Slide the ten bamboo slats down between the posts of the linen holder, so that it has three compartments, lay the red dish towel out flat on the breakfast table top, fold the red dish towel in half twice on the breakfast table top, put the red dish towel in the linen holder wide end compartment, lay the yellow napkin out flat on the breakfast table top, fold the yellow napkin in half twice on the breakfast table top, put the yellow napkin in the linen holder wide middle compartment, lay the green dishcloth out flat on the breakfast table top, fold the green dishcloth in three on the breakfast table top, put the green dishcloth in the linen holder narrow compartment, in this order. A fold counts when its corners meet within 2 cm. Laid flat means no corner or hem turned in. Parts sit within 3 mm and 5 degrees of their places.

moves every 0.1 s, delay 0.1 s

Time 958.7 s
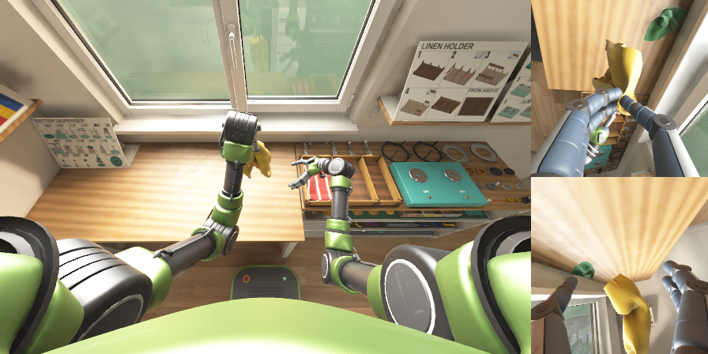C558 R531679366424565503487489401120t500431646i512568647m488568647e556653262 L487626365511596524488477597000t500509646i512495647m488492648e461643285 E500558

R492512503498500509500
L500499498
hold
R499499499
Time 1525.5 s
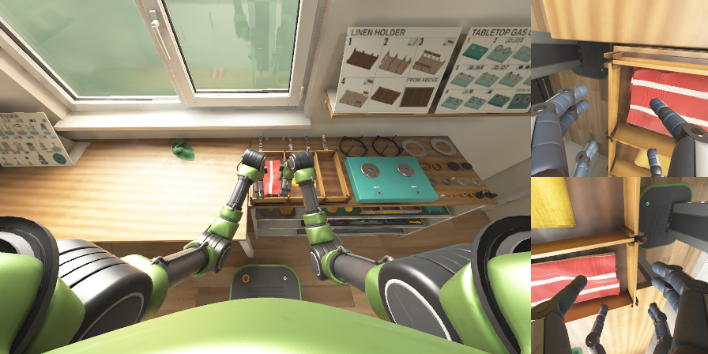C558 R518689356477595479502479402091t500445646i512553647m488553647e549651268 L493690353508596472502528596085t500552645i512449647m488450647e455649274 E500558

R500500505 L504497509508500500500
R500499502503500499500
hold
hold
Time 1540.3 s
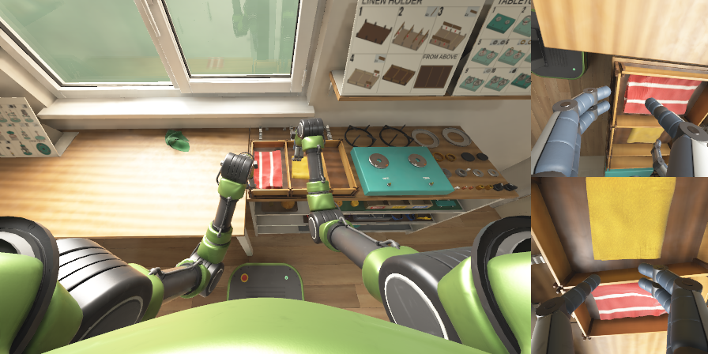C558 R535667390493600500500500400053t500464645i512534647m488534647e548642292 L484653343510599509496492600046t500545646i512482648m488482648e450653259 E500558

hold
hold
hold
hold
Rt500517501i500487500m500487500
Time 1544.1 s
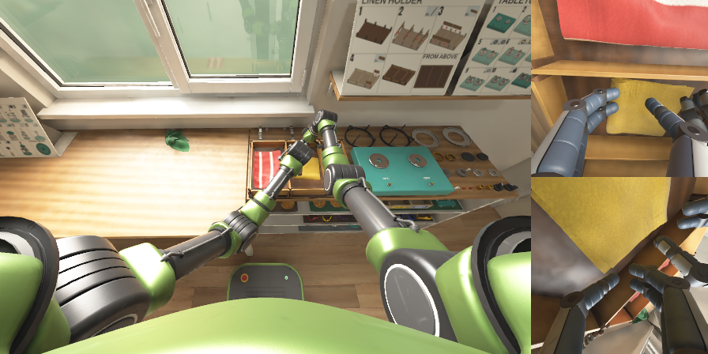C558 R537681401442574467469443424013t500491645i512521647m488521647e558616320 L536678371511599500503499600036t500545646i512492647m488492647e476638286 E500558

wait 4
L499499498
R498498498
hold
hold
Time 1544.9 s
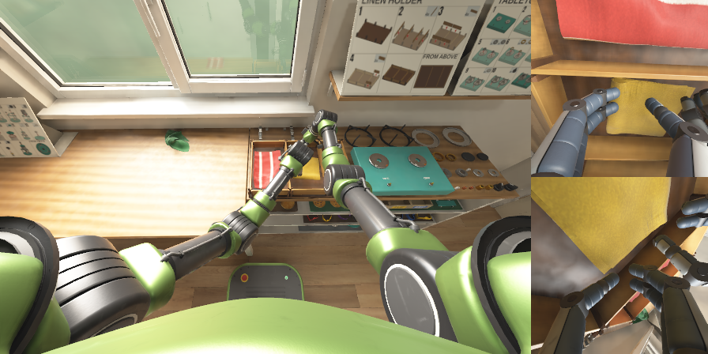C558 R537681401442574467469443424013t500491645i512521647m488521647e558617320 L536679371511599501503499600036t500545646i512492647m488492647e476638286 E500558

hold
hold
R499502498 L498501500
R499505498 L498504500
R499510498 L497508501
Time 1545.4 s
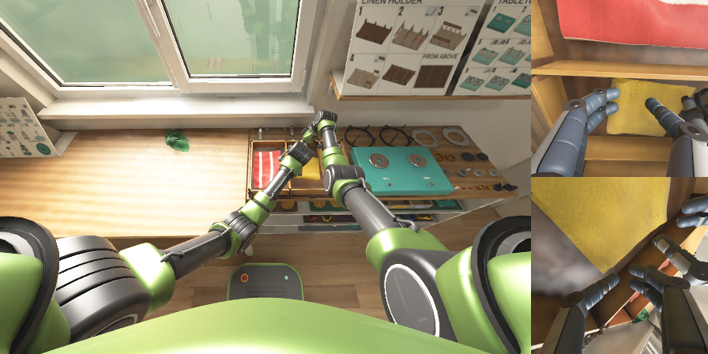C558 R536681401442574467469443424013t500491645i512521647m488521647e558617320 L537679371511599501503499600036t500545646i512492647m488492647e476638286 E500558

R499513499 L498512501
R499511499 L498513501
R499508499 L499512501
L499510501
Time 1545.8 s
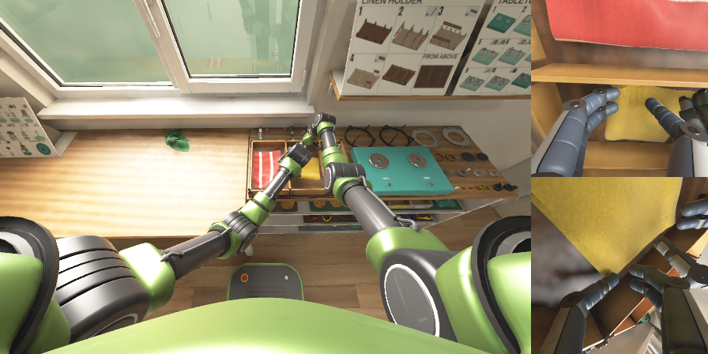C558 R536685401442574467470443424012t500492645i512521647m488521647e558615321 L536683371511599500503499600036t500545646i512492647m488492647e476638286 E500558

R499503497 L500509500
R499503497 L500507500
L500504500
hold
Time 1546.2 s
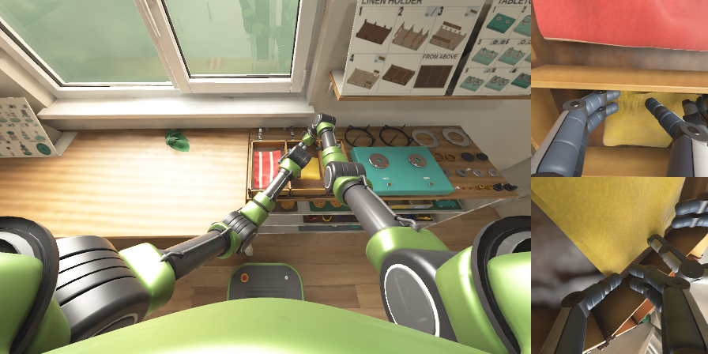C558 R537686402442574468469443424010t500494644i512521647m488521647e558615322 L536685372511599501503499600036t500545646i512493646m488492647e476638286 E500558

hold
hold
L499502499498501500500
L499502499496501500500
L499501499494501500500
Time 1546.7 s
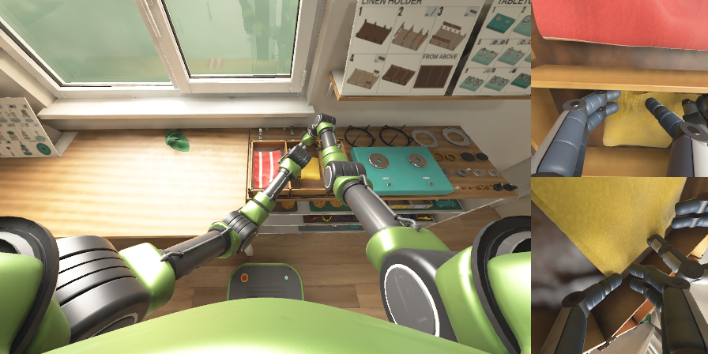C558 R537686402442574468469443424010t500495644i512521647m488521647e558615322 L536685372511599500504500600035t500545646i512493646m488492647e476638287 E500558

L499501499494501500500
L499501499495500500500
L499501499497500500500
hold
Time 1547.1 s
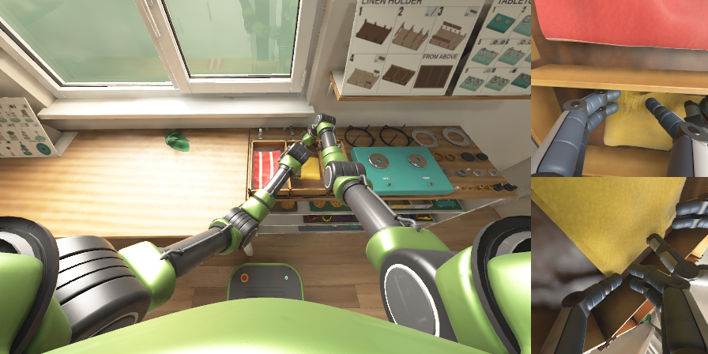C558 R537686402442574468469443424009t500495644i512521647m488521647e558615322 L536685372511599494504505600036t500545645i512493646m488492647e477636289 E500558

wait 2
Lt500490500
Lt500480501
Lt500479500
Lt500480499
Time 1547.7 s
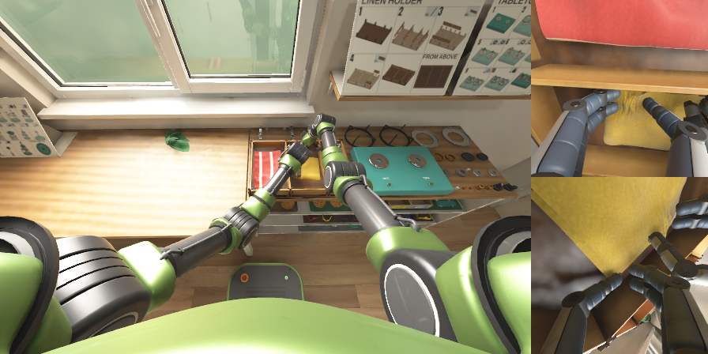C558 R537686402442574468469443424009t500495644i512521647m488521647e558615322 L536685372511599494504505600028t500538646i512493646m488492647e477636289 E500558

Lt500479498
Lt500480497
Lt500480496
hold
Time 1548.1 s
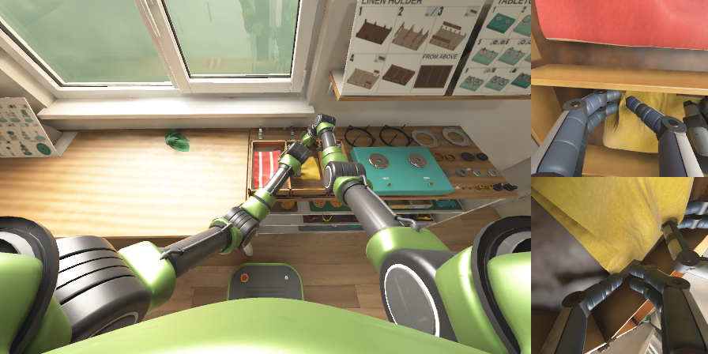C558 R537686401442574467469443424009t500495644i512521647m488521647e558615322 L536685372511599494504506600004t500514645i512493646m488492647e477636289 E500558

hold
Lt500493497
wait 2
L499499498
L499498498
L499495498501500500500
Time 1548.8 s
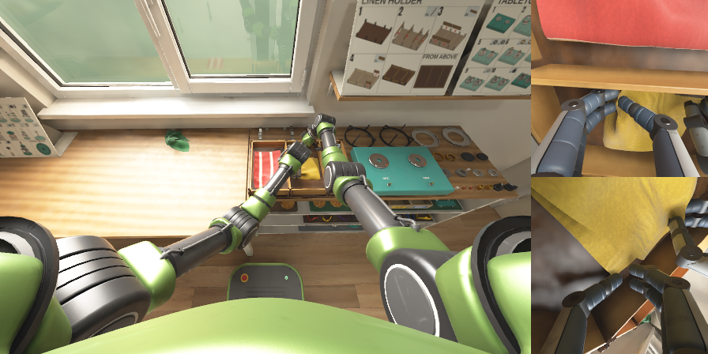C558 R537686401442574467469443424009t500495644i512521647m488521647e558615322 L536685372511599493504506600000t500506644i512490647m488490648e477636289 E500558

L500492498502500500500
L501488497503500500500
L502485496503500500500
L503483495504499500500
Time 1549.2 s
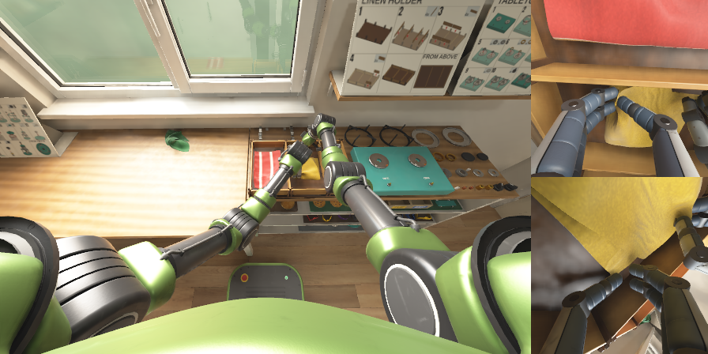C558 R537686401442574467469443424009t500495644i512521647m488521647e558615322 L537683371511599495504504600000t500505643i512489648m488489648e477636288 E500558

L504482494504499500500
L503483495
L502486496502500500500
L500491497
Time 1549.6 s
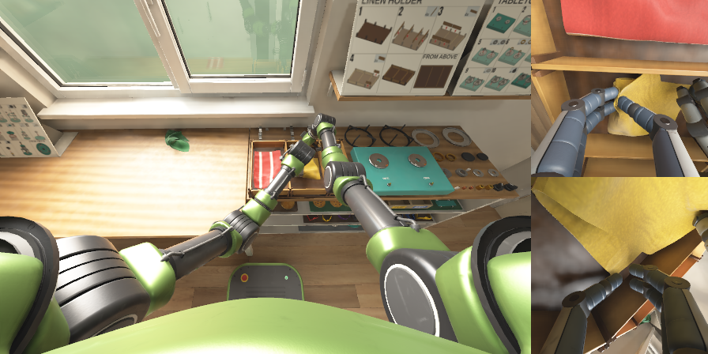C558 R536686401442574467469443424009t500495644i512521647m488521647e558615322 L538678370511599499504500600000t500505643i512489648m488489648e477637287 E500558

hold
hold
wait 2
R500498498 L499498499
R500495498
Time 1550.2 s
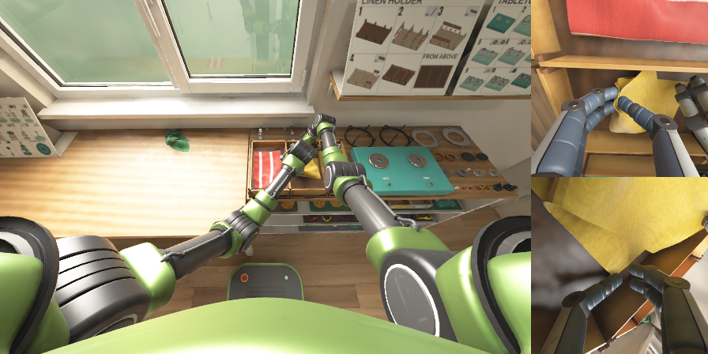C558 R536686401442574467469443424009t500495644i512521647m488521647e558615322 L538676370511599500504500600000t500505643i512489648m488489648e477637286 E500558

R501489498 L500495499
R501484497 L501493498
R501479497502500499500 L501489498
R502475496505499498500 L500486497
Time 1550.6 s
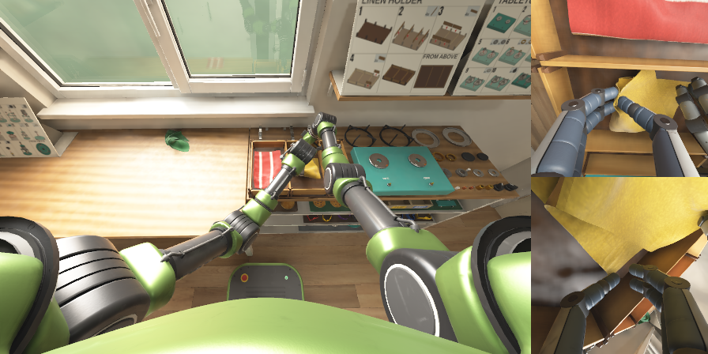C558 R537685401442574467469443424012t500492645i512521647m488521647e558616320 L538675369511599500504500600000t500505643i512489648m488489648e477637286 E500558

R505470494507498496500 L500481498
R507467493509497495500 L501477498501500499500
R510465492509497494500 L501475498
R512466492509497494500 L502474498
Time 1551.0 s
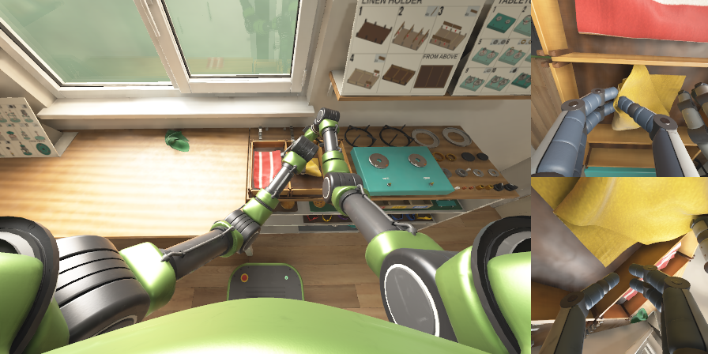C558 R538676400445578472469449420013t500491645i512521647m488521647e558623315 L539670369511599500504500600000t500505643i512489648m488489648e478637287 E500558

R515467491509497495500 L501474498500500500500
R518469489509497495500 L502475499500500501500
R521471486508497495500 L501476499499499501500
R523472484508498495500 L502475498500499502500
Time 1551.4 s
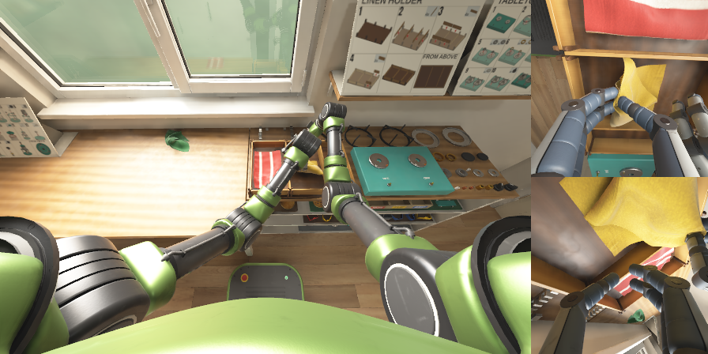C558 R543666398450584479468460414013t500491645i512521647m488521647e558628310 L539662369511599500504499600000t500505643i512489648m488489648e480635288 E500558

R526474481508498495500 L501475498
R529475478508498495500 L501475497500499501500
R533476475508497495500 L502474498500499501500
R536477473507497495500 L502474498
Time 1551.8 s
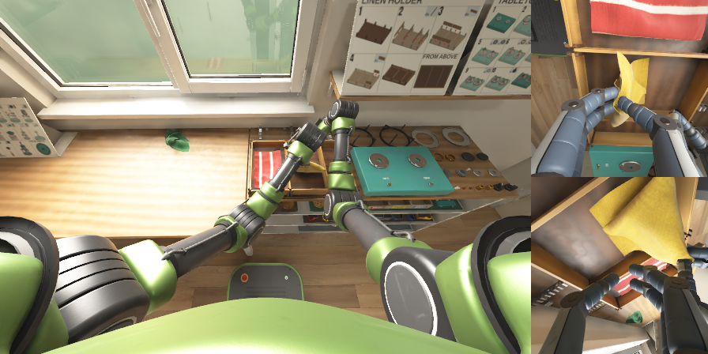C558 R551657393456589486468470410013t500491645i512521647m488521647e561633305 L540655369510600500503499600000t500505643i512489648m488489648e482633290 E500558

R540479470507498495500 L502474499500499501500
R542480469507498495500 L501473500500499501500
R544481466508498495500 L501471500500499502500
R544482466508498495500 L501472500
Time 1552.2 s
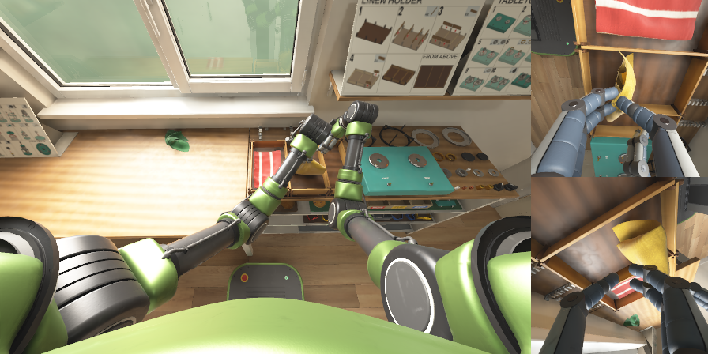C558 R564651385461592492469479407013t500491645i512521647m488521647e564637298 L541647369509600500502499600000t500503642i512490648m488490647e485630292 E500558

R539485468507498496500 L501475499500499501500
R532489474505498497500 L501480499
R520493483 L500487499
hold
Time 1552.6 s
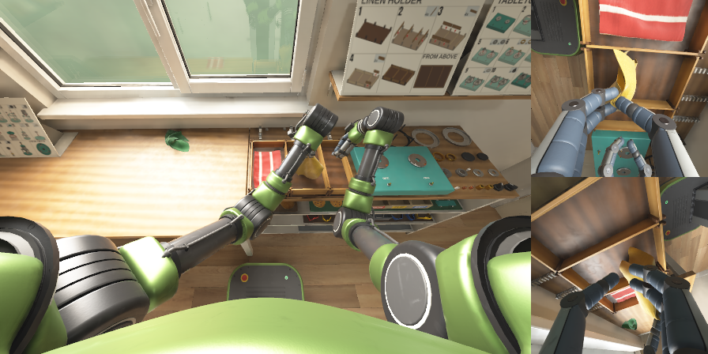C558 R577646375465594499470488405013t500491645i512521647m488521647e569641291 L541639369507600500501500600000t500503642i512490648m488490647e487627295 E500558

R503498496
hold
hold
hold
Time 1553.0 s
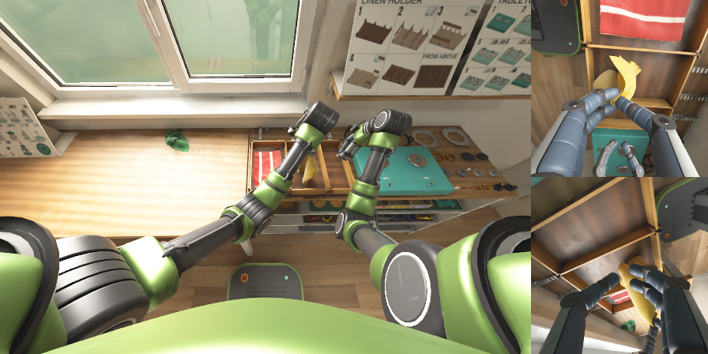C558 R580645373466594500471489405013t500491645i512521647m488521647e570641290 L541637369507600500500500600000t500503642i512490648m488490647e488626295 E500558

hold
L499498499
R499496499e500497501 L499496499e501495501
R499490499e500492501 L499491499e501490501
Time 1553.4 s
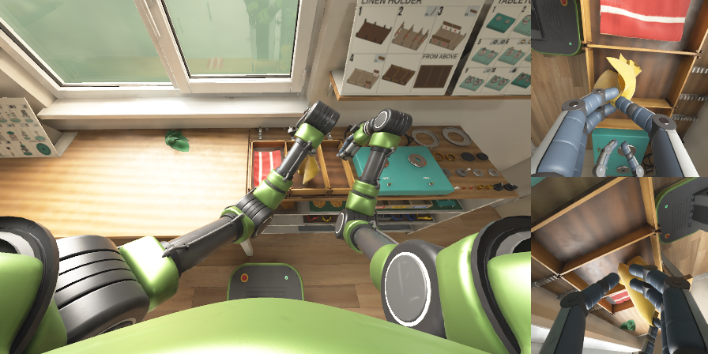C558 R580645373466594500471489405013t500491645i512521647m488521647e570641290 L541637369507600500500500600000t500503642i512490648m488490647e488626295 E500558

R499483499e500485500 L499484499e501484501
R499477499e500478501 L499477498e501477501
R499471499e500473501 L499471498e501472502
R499465499e501470503 L499465498e502468503
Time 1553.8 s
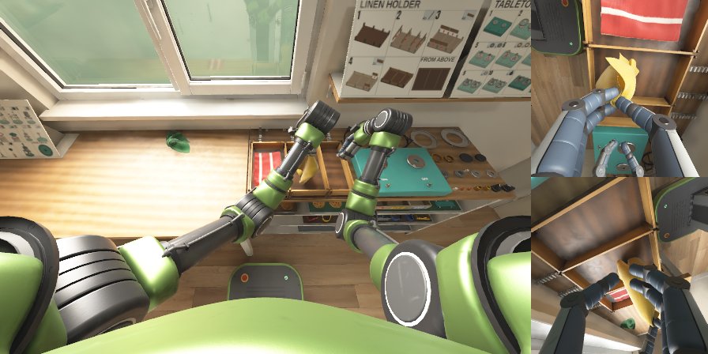C558 R580645373466594500471489405013t500491645i512521647m488521647e570641290 L541637369507600500500500600000t500503642i512490648m488490647e488626295 E500558

R499465499e501469503 L499465499e502468503
R499467499e500470502 L499467499e501468503
R499469499e500471501 L499469499e501469502
R499470499e500471501 L498470499e501470502
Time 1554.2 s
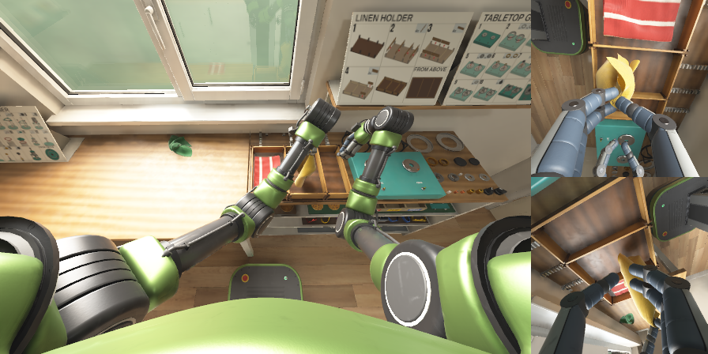C558 R580644373466594500471489405013t500491645i512521647m488521647e570641291 L542636369507600500500500600000t500503642i512490648m488490647e488625295 E500558

R499471498e500472500 L498471499e500471501
R499470498e500472501 L498471499e500470501
R499471499e500472500 L499472499e500470501
R499470499e500471501 L499471499e501470501
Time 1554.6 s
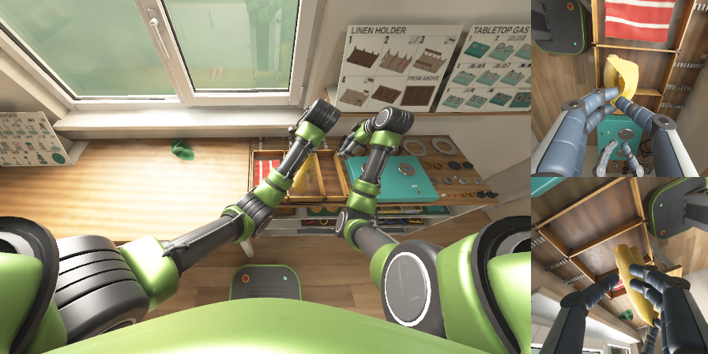C558 R580643373466594500471489405013t500491645i512521647m488521647e570641291 L541636369507600500500500600000t500503642i512490648m488490647e488625295 E500558

R499472499e500471500 L499472499e501470501
R499471499e500471500 L499471499e501470501
R499471499e500471500 L499470499e501470501
R498470499e500471501 L499470498e501470501
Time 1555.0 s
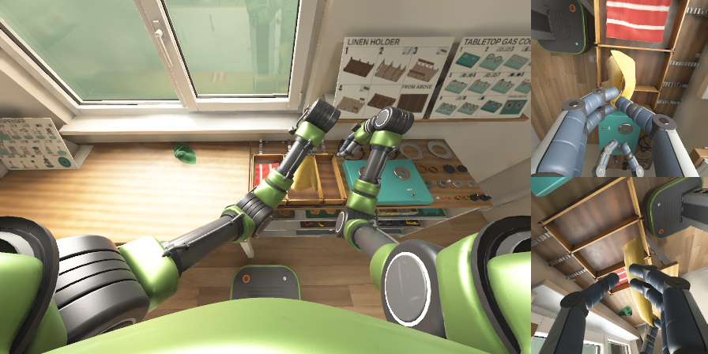C558 R580644373466594500471489405013t500491645i512521647m488521647e570641291 L541636369507600500500500600000t500503642i512490648m488490647e488625295 E500558

R498471499e500471500 L499471498e501470501
R498470499e500471500 L499471499e500470501
R499470499e500470501 L499470499e501469501
R499470498e500470501 L498470499e501469502
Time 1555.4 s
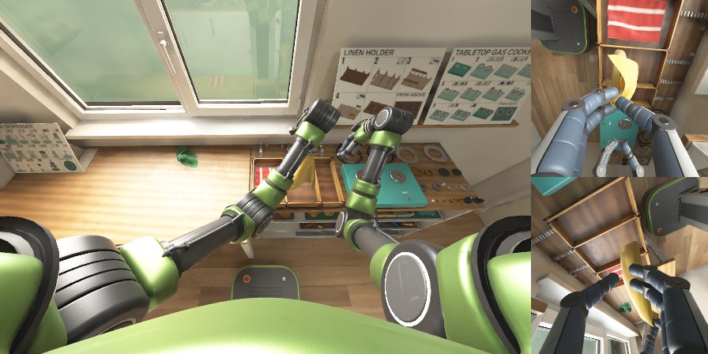C558 R580644373466594500471489405013t500491645i512521647m488521647e570641291 L541636369507600500500500600000t500503642i512490648m488490647e488625295 E500558

R499469498e500470501 L498469499e501469502
R499471498e500471500 L498471499e500470501
R499475499e499472498 L499476498e499472500
R499482499e499478498 L499482498e499477500
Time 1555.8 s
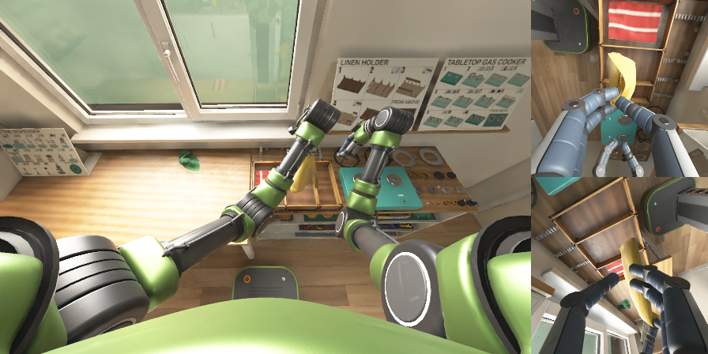C558 R580644373466594500471489405013t500491645i512521647m488521647e570641291 L541636369507600500500500600000t500503642i512490648m488490647e488625295 E500558

R499489499 L499489498
hold
hold
hold
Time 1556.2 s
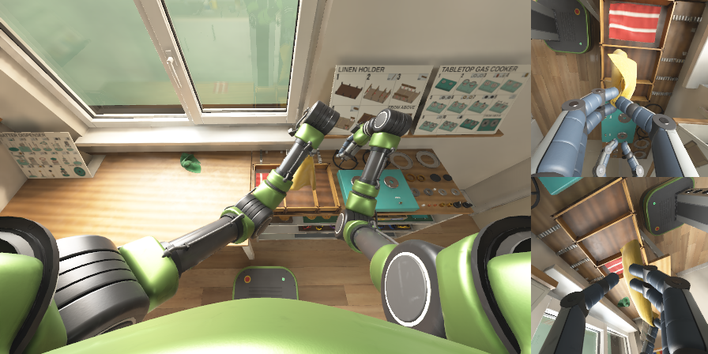C558 R580645373466594500471489405013t500491645i512521647m488521647e570641290 L541637369507600500500500600000t500503642i512490648m488490647e488626295 E500558

hold
hold
hold
hold
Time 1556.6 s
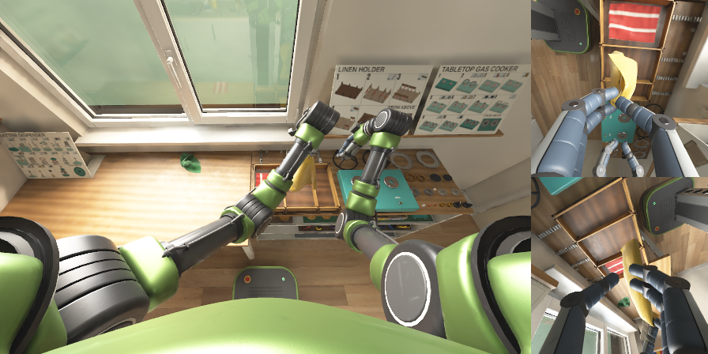C558 R580645373466594500471489405013t500491645i512521647m488521647e570641290 L541637369507600500500500600000t500503642i512490648m488490647e488626295 E500558

hold
hold
hold
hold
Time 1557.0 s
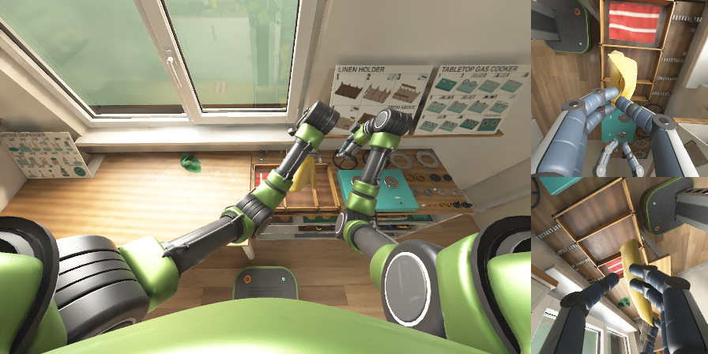C558 R580645373466594500471489405013t500491645i512521647m488521647e570641290 L541637369507600500500500600000t500503642i512490648m488490647e488626295 E500558

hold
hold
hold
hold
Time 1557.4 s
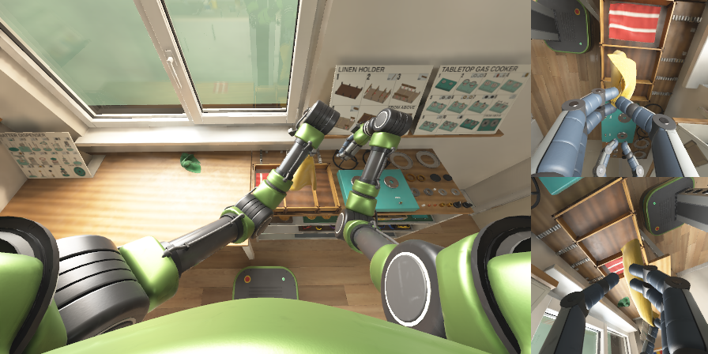C558 R580645373466594500471489405013t500491645i512521647m488521647e570641290 L541637369507600500500500600000t500503642i512490648m488490647e488626295 E500558

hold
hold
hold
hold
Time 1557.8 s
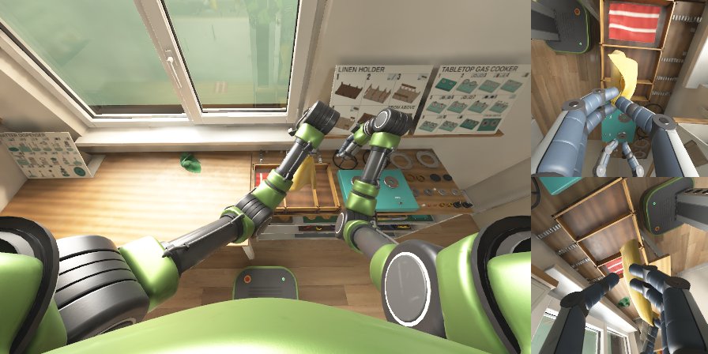C558 R580645373466594500471489405013t500491645i512521647m488521647e570641290 L541637369507600500500500600000t500503642i512490648m488490647e488626295 E500558

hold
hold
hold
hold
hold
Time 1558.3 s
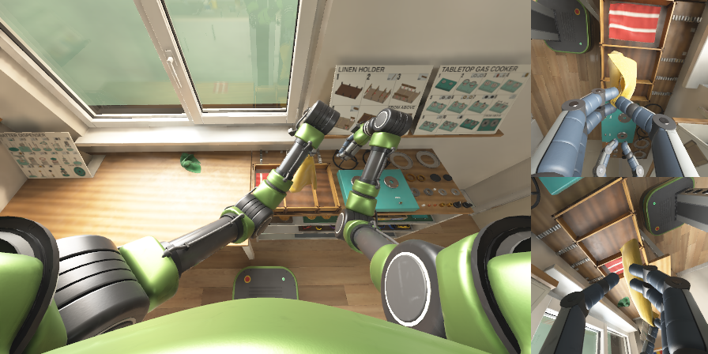C558 R580645373466594500471489405013t500491645i512521647m488521647e570641290 L541637369507600500500500600000t500503642i512490648m488490647e488626295 E500558

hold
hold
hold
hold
